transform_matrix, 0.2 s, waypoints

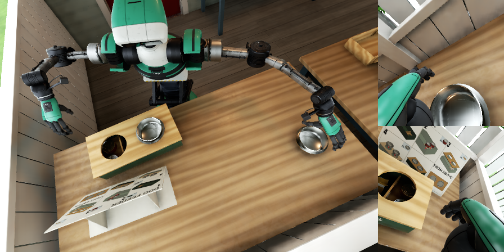R 480 -354 1018, 0 0 -100, 96 26 0, 91, tips 15 -6 124, 21 99 125, 4 100 126, -12 100 121, -27 96 106. L 468 782 886, 0 1 -100, -76 -65 -1, 96, tips 15 35 107, 21 -129 108, 4 -130 109, -13 -130 106, -30 -124 85. Base. Camera 824 294 1733, -42 -12 -90, -6 99 -10
right matrix: -0.263 0.965 -0.001 0.480 0.965 0.263 -0.002 -0.354 -0.002 -0.001 -1.000 1.018; gripper: 0.091; thumb: 0.015 -0.006 0.124; index: 0.021 0.099 0.125; middle: 0.004 0.100 0.126; ring: -0.012 0.100 0.121; little: -0.027 0.096 0.106
left matrix: 0.650 -0.760 0.004 0.468 -0.760 -0.650 0.010 0.782 -0.005 -0.010 -1.000 0.886; gripper: 0.096; thumb: 0.015 0.035 0.107; index: 0.021 -0.129 0.108; middle: 0.004 -0.130 0.109; ring: -0.013 -0.130 0.106; little: -0.030 -0.124 0.085
base: 0.000 0.000 0.000

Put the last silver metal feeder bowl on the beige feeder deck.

right gripper: 0.092; middle: 0.004 0.099 0.125; little: -0.027 0.100 0.104
left matrix: 0.643 -0.766 0.005 0.466 -0.766 -0.643 0.009 0.782 -0.004 -0.010 -1.000 0.842; index: 0.021 -0.128 0.108; middle: 0.004 -0.129 0.110
